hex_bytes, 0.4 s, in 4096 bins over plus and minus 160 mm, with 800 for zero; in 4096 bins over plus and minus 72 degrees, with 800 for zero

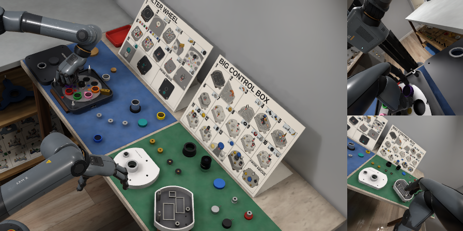R -115 1107 811, 0 100 0, 94 0 35, 96, tips 17 -13 122, 29 106 123, 6 107 125, -18 107 121. L -307 1273 1399, 0 100 0, 72 0 69, 17, tips 17 -24 123, 26 -70 124, 6 -45 64, -13 -42 57. Base. Camera 2180, 6 71 70, 100 -8 0

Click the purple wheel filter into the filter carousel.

8008008008008008000008008008008008008008008008008008008007FE8017B3800800800D0F8017F98008037EE81180080E87380181385A800800800
